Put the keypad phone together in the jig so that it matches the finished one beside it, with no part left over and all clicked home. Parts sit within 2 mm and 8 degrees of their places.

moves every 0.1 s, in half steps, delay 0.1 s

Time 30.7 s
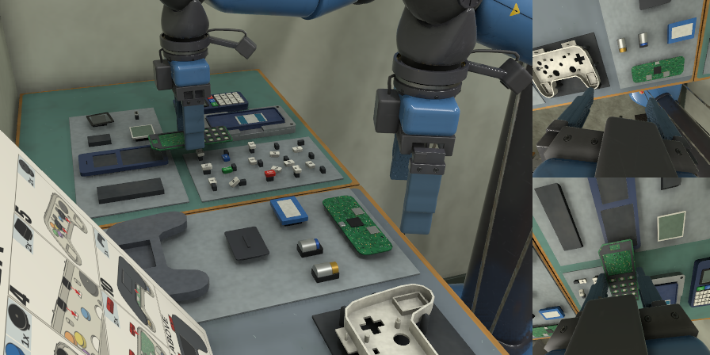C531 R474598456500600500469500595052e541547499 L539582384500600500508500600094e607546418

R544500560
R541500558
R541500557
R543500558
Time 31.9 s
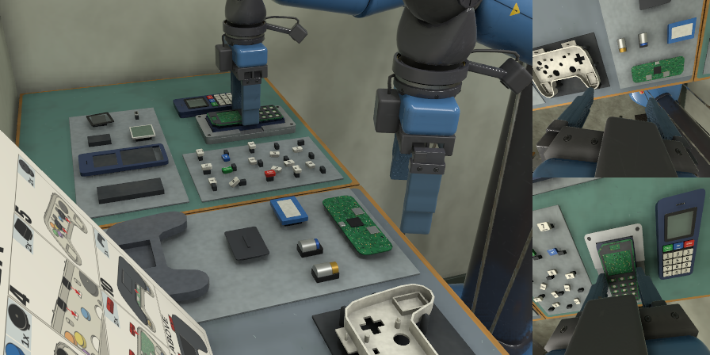C531 R492602480500600500469500595052e564551514 L539582384500600500508500600094e607546418

hold
R502502502
R500502502500498500500
R500502500
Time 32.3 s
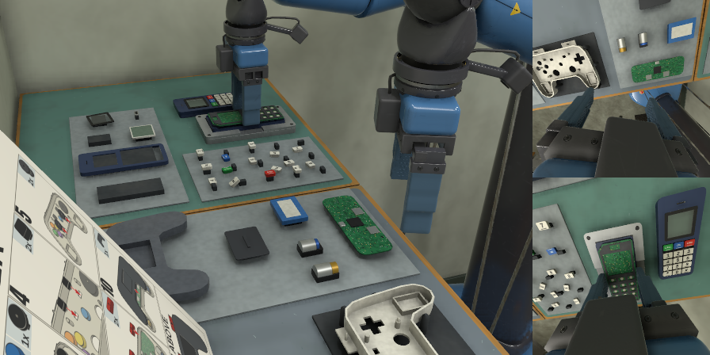C531 R492602481500600500469500595052e564551514 L539582384500600500508500600094e607546419

hold
hold
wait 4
R498500500
hold
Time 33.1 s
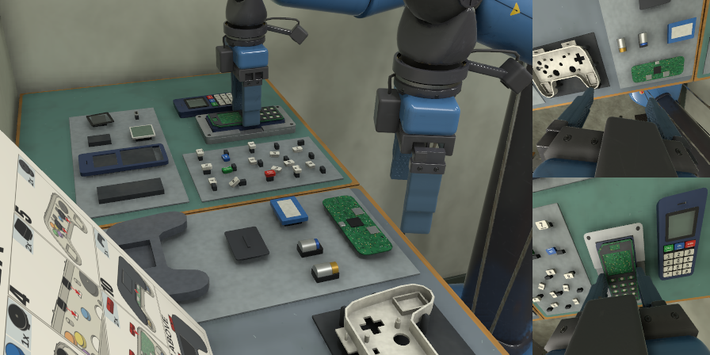C531 R492603481500600500468500595052e564551514 L539582384500600500508500600094e607546419

R500500502
hold
hold
hold
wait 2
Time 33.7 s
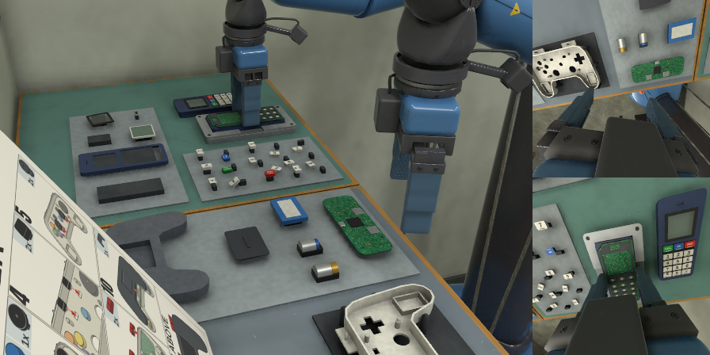C531 R492603481500600500468500595052e564551514 L539582384500600500508500600094e607546419

hold
hold
hold
hold
hold
R500500498
hold
hold
R502500500
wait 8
R500500502
hold
R498500500
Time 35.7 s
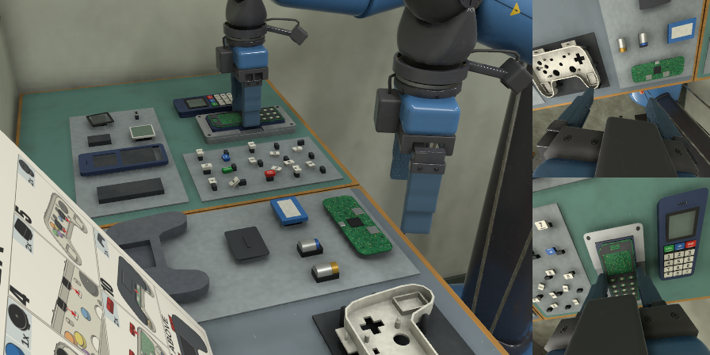C531 R492603481500600500468500595052e564551514 L539582384500600500508500600094e608546418

hold
R500500500
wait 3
R500500500500500500514
R500500500500500500506
hold
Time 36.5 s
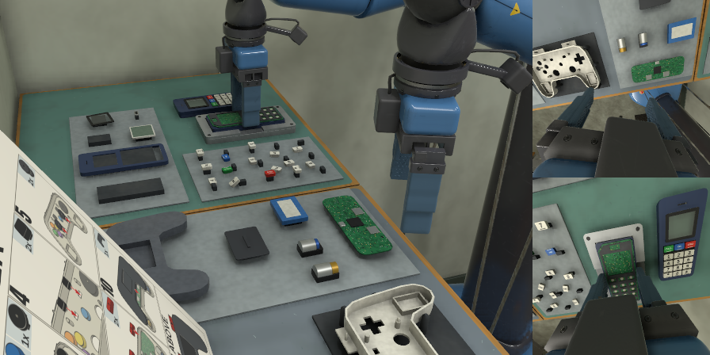C531 R492603481500600500468500595052e564551514 L539582384500600500508500600094e607546419

hold
R500500500500500500496
hold
hold
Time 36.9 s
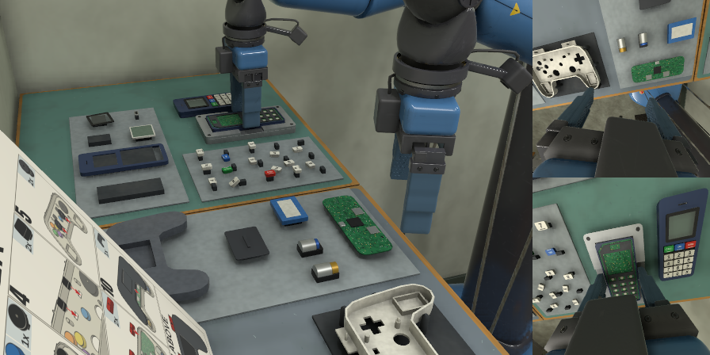C531 R492603481500600500468500595058e564551514 L539582384500600500508500600094e607546419

hold
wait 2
R500498500
R500494500
R500492500500500500463
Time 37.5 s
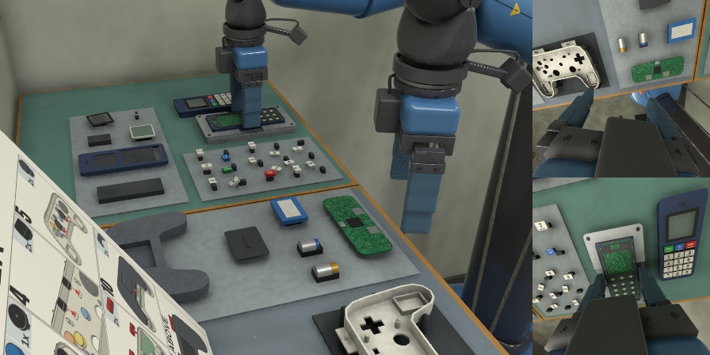C531 R492603481500600500468500595060e564551514 L539582384500600500508500600094e608546418

hold
hold
hold
hold
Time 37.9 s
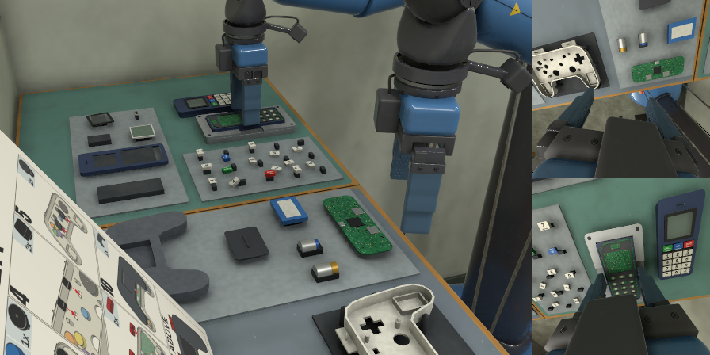C531 R492602481500600500468500595043e564551514 L539582384500600500508500600094e608546418

hold
hold
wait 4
R500502500
hold
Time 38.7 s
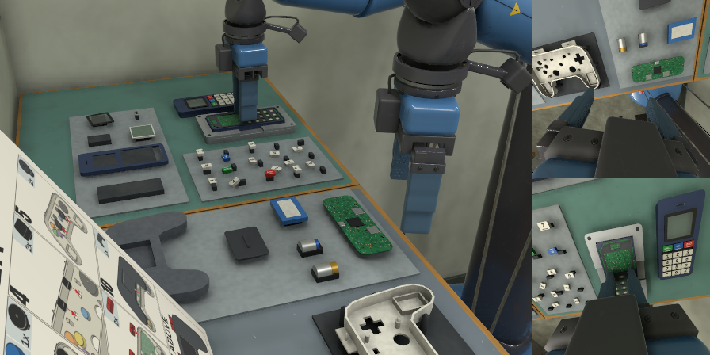C531 R492602481500600500468500595023e564551514 L539582384500600500508500600094e607546419

R502504500
R502504500
R500504502
R500504502
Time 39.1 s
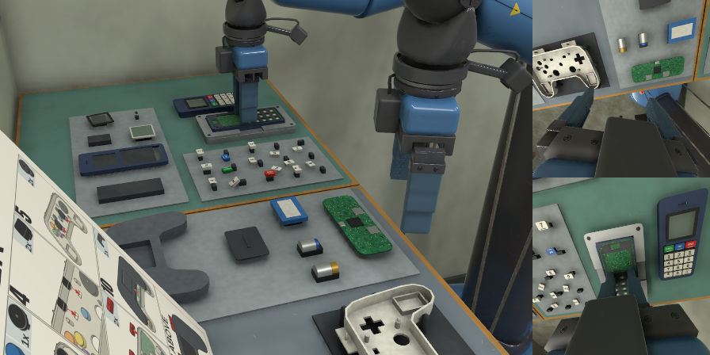C531 R492603480500600500468500595023e564551514 L539582384500600500508500600094e608546418

R500506500
R500508500
R500510500
R500512500
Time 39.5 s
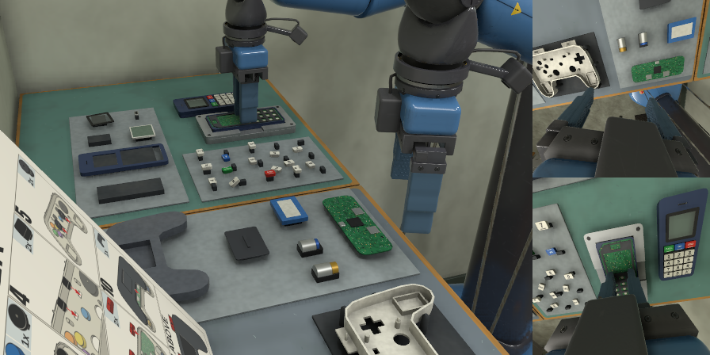C531 R492603481500600500468500595023e564551514 L540582384500600500508500600094e607546419

R500514500
R500516502
R500518502
R498502500
hold
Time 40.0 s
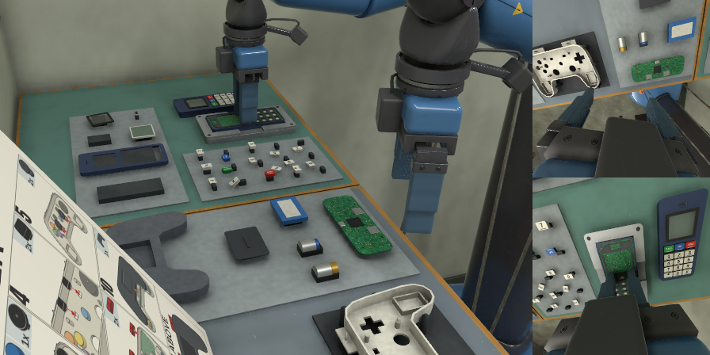C531 R492603481500600500468500595023e564551514 L540582384500600500508500600094e608546419

hold
hold
hold
hold
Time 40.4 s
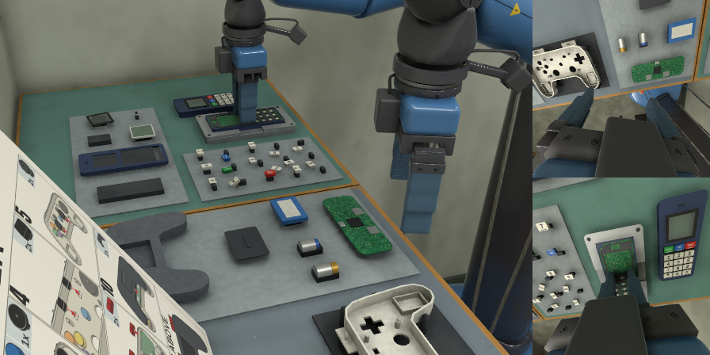C531 R491603480500600500468500595023e564551514 L540582384500600500508500600094e607546418

R500500502
R498488502
R490476502
R464478506
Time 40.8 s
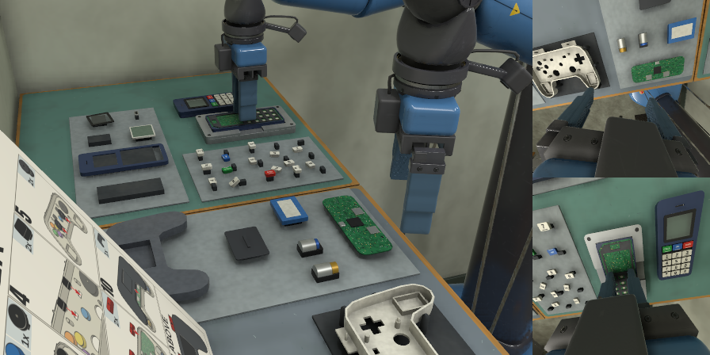C531 R491600481500600500469500595023e563551513 L539582384500600500508500600094e607546418

R441488509
R430496509
R428498510
R428498510
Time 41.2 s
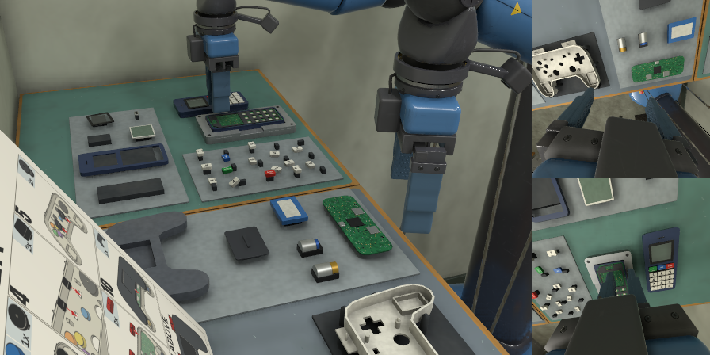C531 R476599483501600500468500595023e551550509 L539582384500600500508500600094e608546418

R428498510
R429498512
R429498512
R428498510
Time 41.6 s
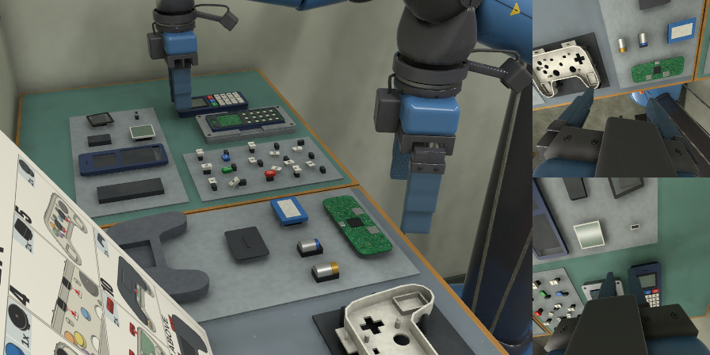C531 R460599485501600500468500595023e536546506 L539582384500600500508500600094e607546419

R430498509
R434506508
R441518509
R465526508
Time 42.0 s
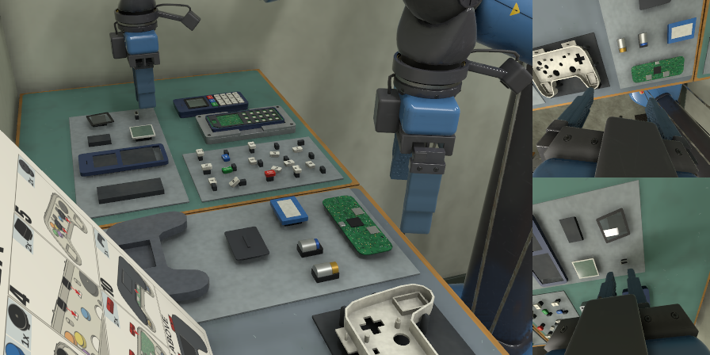C531 R445601487501600500468500595023e523540505 L539582384500600500508500600094e608546419

R491528504
R502518502
R502506500
hold
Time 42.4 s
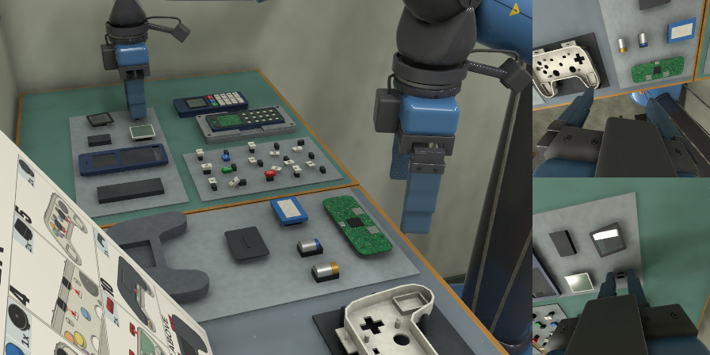C531 R444605488500600500468500595023e521540505 L539582384500600500508500600094e607546419

hold
R500500500500502500500
hold
hold
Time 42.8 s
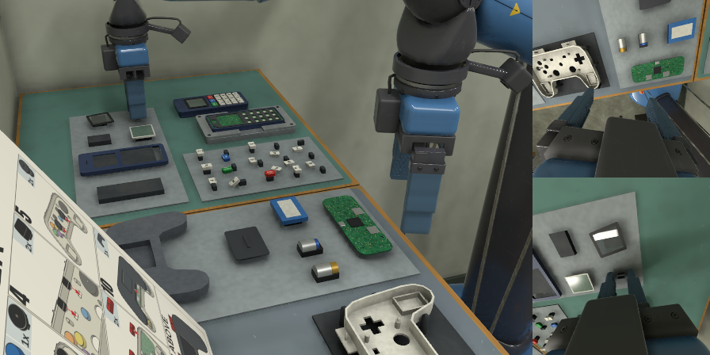C531 R444605487500600500469500595023e521540505 L539582384500600500508500600094e608546418

R500498500
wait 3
R500498500
hold
hold
R498498500
hold
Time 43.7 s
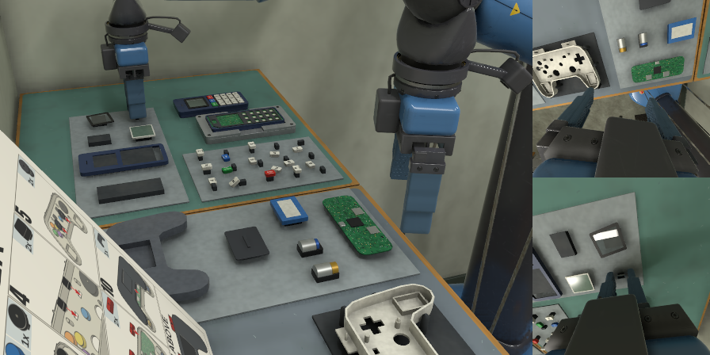C531 R443604487500600500469500595023e521539505 L539582384500600500508500600094e607546419

R500500500
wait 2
R500500500500500500497
hold
R500498500
hold
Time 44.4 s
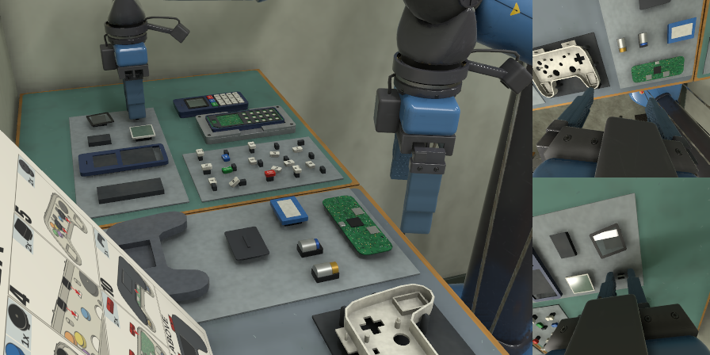C531 R443604487500600500469500595022e521539504 L539582384500600500508500600094e608546418

hold
R502500500500500500497
hold
R500500500500500500497
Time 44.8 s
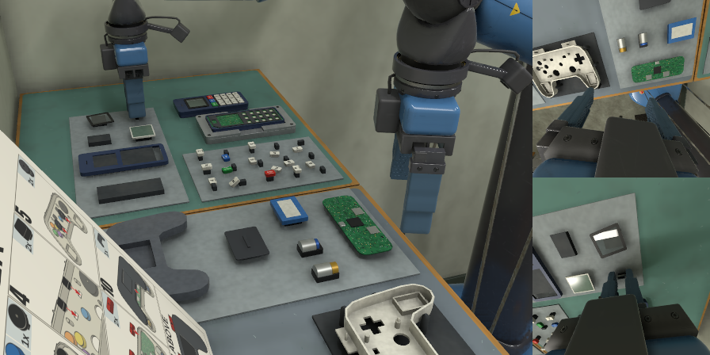C531 R443605487500600500469500595017e521539504 L539582384500600500508500600094e607546419

hold
R500498500500500500497
hold
hold
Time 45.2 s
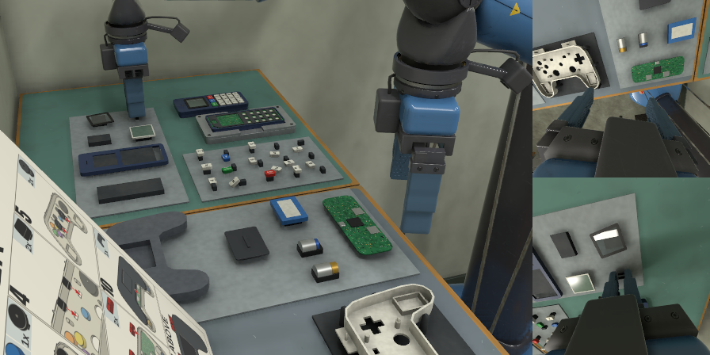C531 R443604487500600500469500595013e521539504 L539582384500600500508500600094e607546419

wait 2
R504484499
R512470497
R534476488
R559488481
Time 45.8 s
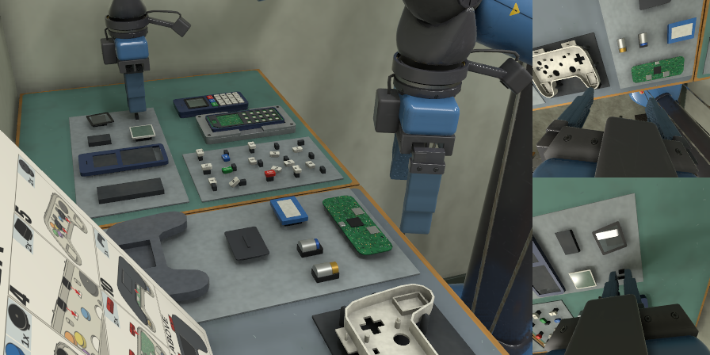C531 R445600487500600500469500595013e525541505 L539582384500600500508500600094e607546418

R573494478
R575498477500498500500
R573500478
R571500478
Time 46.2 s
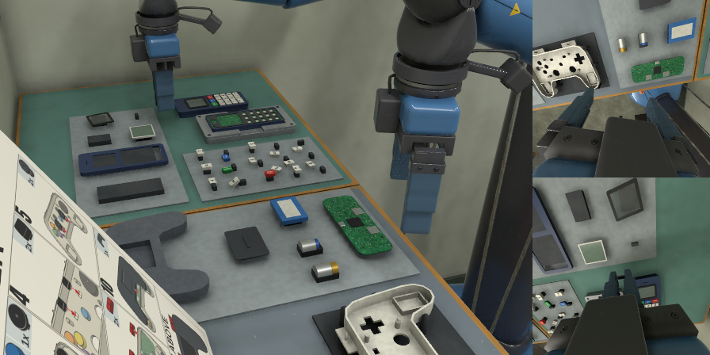C531 R461599482500600500468499595013e539547506 L539582384500600500508500600094e607546418

R571498478
R569500479
R552512485
R529520492
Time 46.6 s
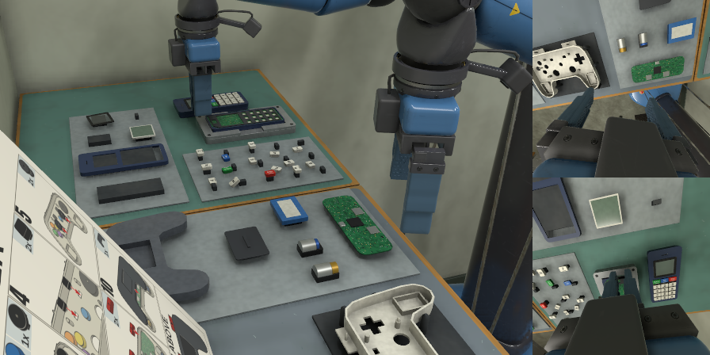C531 R476600477500600501468499595013e551550508 L539582384500600500508500600094e607546418

R510514498
hold
hold
hold
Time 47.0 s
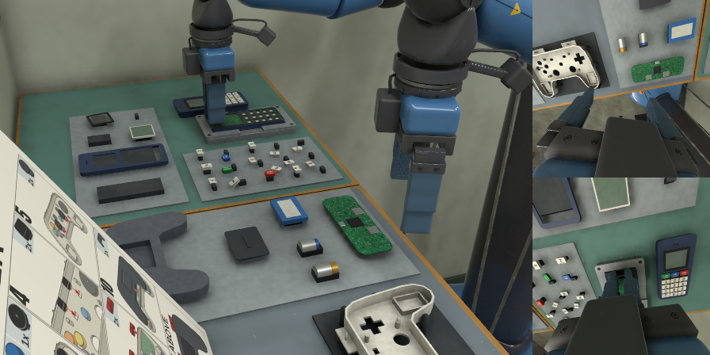C531 R479602477500600500469500595013e552550509 L539582384500600500508500600094e607546418

hold
hold
R502500500
hold
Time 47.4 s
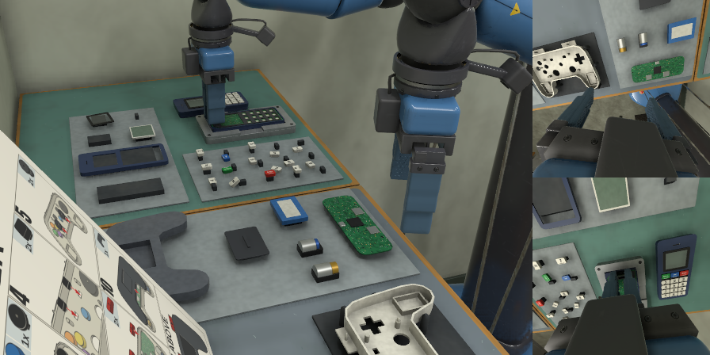C531 R479602477500600500468500595013e552550509 L539582384500600500508500600094e607546419

R500500498
hold
hold
hold
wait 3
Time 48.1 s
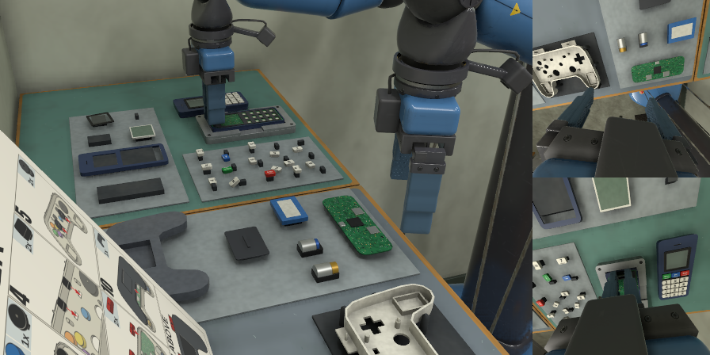C531 R479602476500600500468500595013e552550508 L539582384500600500508500600094e608546418

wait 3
R500500500
R500502500
hold
hold
R500500502
hold
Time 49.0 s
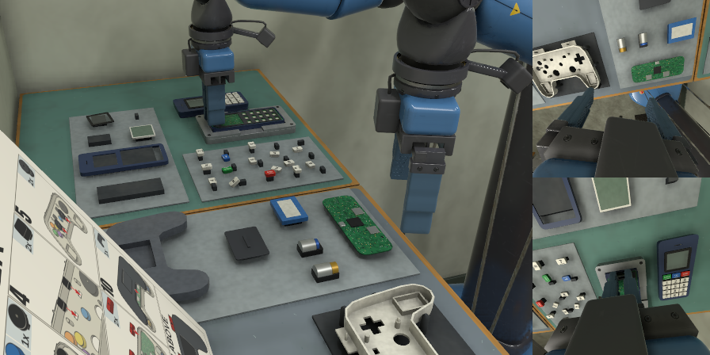C531 R479603476500600500468500595013e552550508 L539582384500600500508500600094e607546419

R500502500
hold
R500500500
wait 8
R500502500
hold
hold
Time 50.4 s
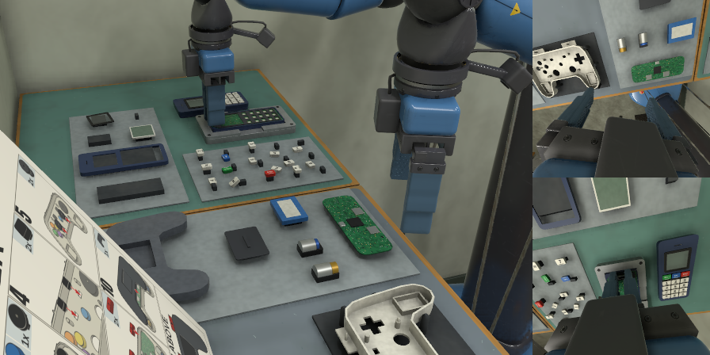C531 R479603477500600500468500595013e552550508 L539582384500600500508500600094e607546419

R500502502
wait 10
R500502502500500500505
R500502500
R500500500
hold
R500498500
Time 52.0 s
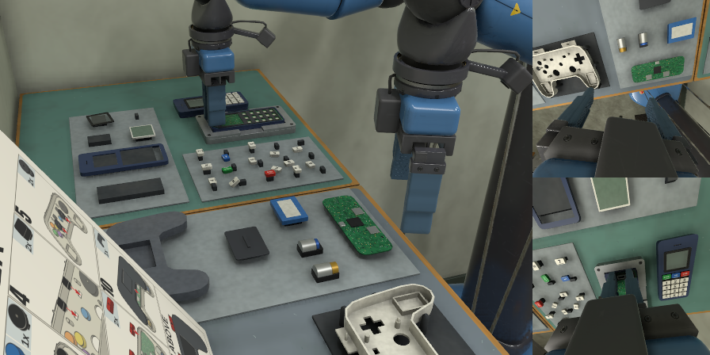C531 R479603477500600500469500595018e552550509 L539582384500600500508500600094e607546419

R500494500
R500494498500500500488
hold
hold
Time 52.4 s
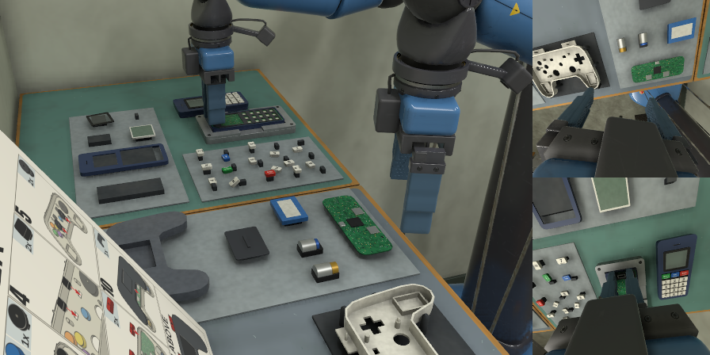C531 R479602476500600500469500595018e552550508 L539582384500600500508500600094e607546418

hold
hold
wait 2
R500502502
hold
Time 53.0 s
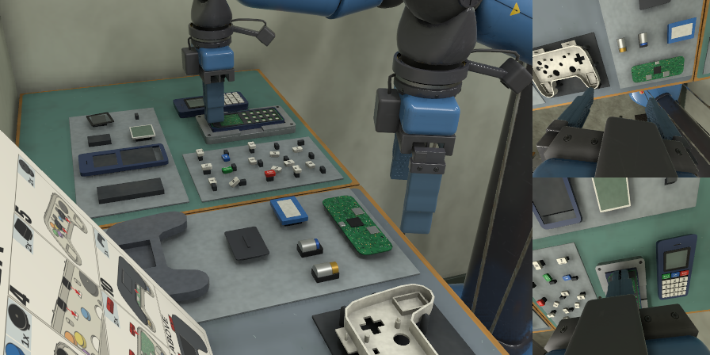C531 R479602476500600500468500595003e552550508 L539582384500600500508500600094e608546418

R500502500
R500502500
R500504500
hold
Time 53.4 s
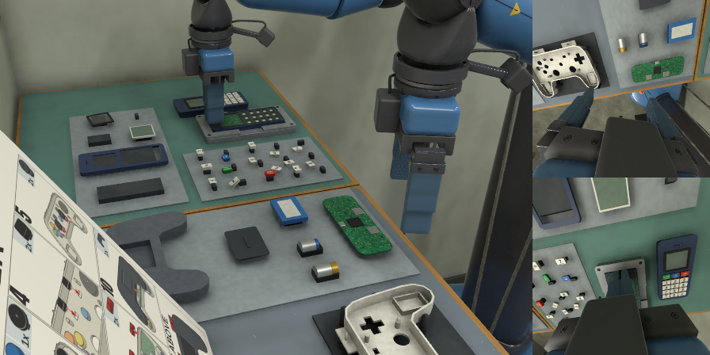C531 R479602477500600500469500595003e552550508 L539582384500600500508500600094e607546419

R500506500
R500508500
R500500500
hold
hold
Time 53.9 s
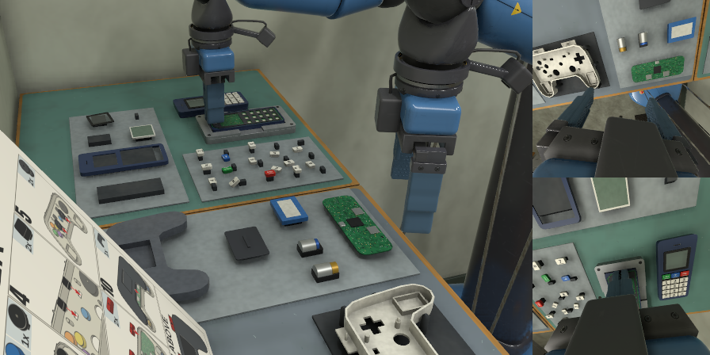C531 R479602477500600500469500595003e552550508 L540582384500600500508500600094e608546419

hold
hold
hold
hold
